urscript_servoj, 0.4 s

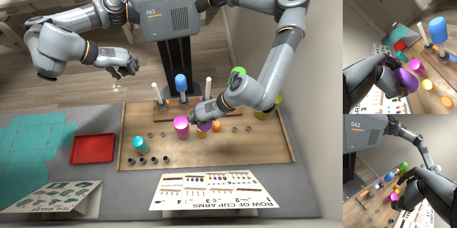R joints 76 83 -53 99 -43 88 120, 437 -160 474, 0 1 -100, -18 98 1, 31, tips 17 14 124, 26 79 125, 6 44 75, -13 41 66. L joints 86 63 -88 82 -44 61 110, 569 86 301, 2 0 -100, 3 100 0, 53, tips 16 -11 124, 27 -81 125, 6 -80 125, -13 -42 57. Torso joints 698. Base. Camera 848 23 948, -44 -9 -89, 8 99 -14
servoj([1.3260, 1.4551, -0.9178, 1.7324, -0.7545, 1.5277, 2.0859]) # right
rq_move(172) # right
set_thumb([0.017, 0.014, 0.124]) # right
set_index([0.026, 0.079, 0.125]) # right
set_middle([0.006, 0.044, 0.075]) # right
set_ring([-0.013, 0.041, 0.066]) # right
servoj([1.4991, 1.1043, -1.5319, 1.4294, -0.7650, 1.0589, 1.9161]) # left
rq_move(115) # left
set_thumb([0.016, -0.011, 0.124]) # left
set_index([0.027, -0.081, 0.125]) # left
set_middle([0.006, -0.080, 0.125]) # left
set_ring([-0.013, -0.042, 0.057]) # left
set_torso([0.698])
set_base([0.000, 0.000, 0.0000])

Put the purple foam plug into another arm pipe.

servoj([1.3261, 1.4558, -0.9174, 1.7335, -0.7548, 1.5274, 2.0862]) # right
rq_move(173) # right
set_thumb([0.017, 0.013, 0.124]) # right
set_index([0.027, 0.079, 0.125]) # right
set_middle([0.006, 0.043, 0.075]) # right
servoj([1.5286, 1.2766, -1.4460, 1.7163, -0.7374, 1.2309, 1.8212]) # left
rq_move(154) # left
set_thumb([0.019, -0.043, 0.117]) # left
set_index([0.026, -0.064, 0.122]) # left
set_middle([0.006, -0.063, 0.119]) # left
set_ring([-0.013, -0.041, 0.057]) # left
set_base([0.000, 0.000, 0.0005])
